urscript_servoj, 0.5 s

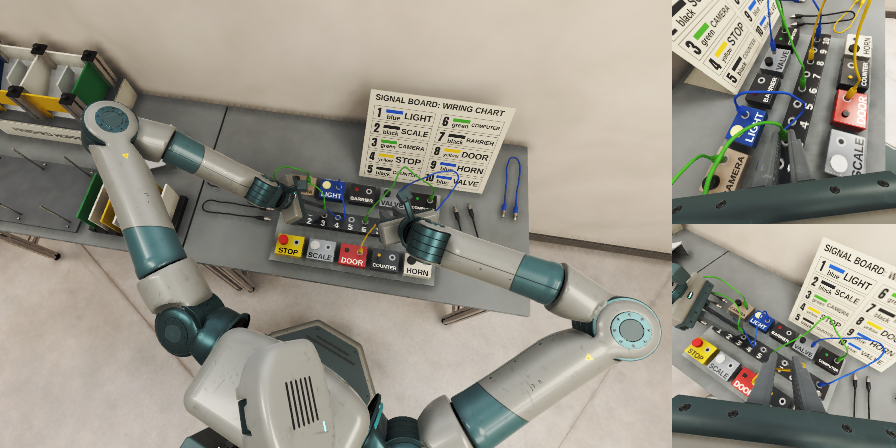R joints 108 32 -92 130 -104 66 -119, 529 8 270, 41 41 -82, 70 -71 0, 24. L joints -58 125 35 138 -133 32 -124, 511 208 100, 40 -40 -82, -71 -71 0, 13. Torso joints 714. Base. Camera 150 -53 1157, 30 17 -94, 49 -87 0
servoj([1.8819, 0.5506, -1.5981, 2.2714, -1.8101, 1.1568, -2.0855]) # right
rq_move(208) # right
servoj([-1.0093, 2.1835, 0.6074, 2.4052, -2.3129, 0.5646, -2.1589]) # left
rq_move(230) # left
set_torso([0.714])
set_base([0.000, 0.000, 0.0000])

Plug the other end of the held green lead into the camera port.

servoj([1.8826, 0.5498, -1.5982, 2.2692, -1.8068, 1.1582, -2.0868]) # right
servoj([-1.0569, 2.1790, 0.6224, 2.3969, -2.3582, 0.5712, -2.1421]) # left
rq_move(255) # left
set_base([0.000, 0.000, 0.0003])
